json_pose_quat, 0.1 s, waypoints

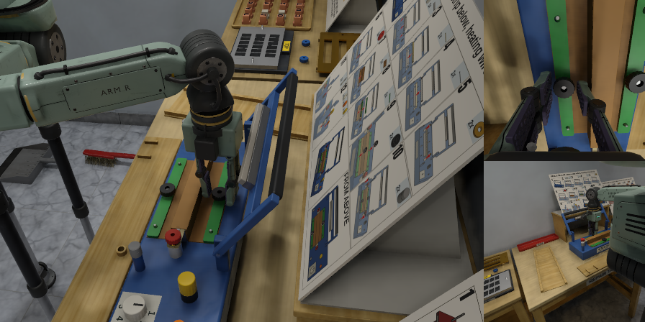R 646 -225 88, 1 -1 -100, -100 10 -1, 33. Base. Camera 793 -822 660, -13 76 -64, 99 14 -4
{"arm": {"position": [0.646, -0.225, 0.088], "rotation": [0.001, -0.672, 0.741, -0.007], "gripper": 0.033}, "base": [0.000, 0.000, 0.000]}

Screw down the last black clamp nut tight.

{"arm": {"position": [0.646, -0.223, 0.089], "rotation": [0.004, -0.841, 0.540, -0.001]}, "base": [0.000, 0.001, 0.000]}
